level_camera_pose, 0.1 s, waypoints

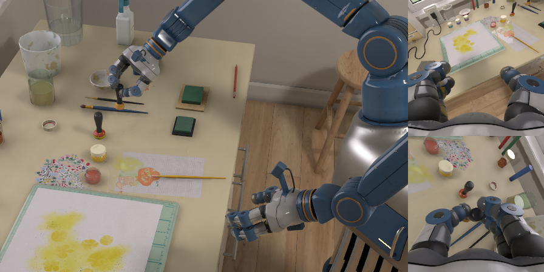R -170 1017 1457, -66 64 -39, -71 -38 58, 11, tips 0 -19 115, 15 11 114, -15 17 118. L 130 928 927, -79 50 35, 48 14 87, 76, tips 0 50 116, 15 -48 117, -15 -49 117. Camera 1142, 3 63 78, 100 -5 0
R457754614434564461429462558011t500500500i500500500m500500500 L533732482421550535548514587076t500500500i500500500m500500500

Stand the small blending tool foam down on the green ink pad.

R476753613433564463430460559000t500506497m503489494 L533732482421550535548514587077t500501500
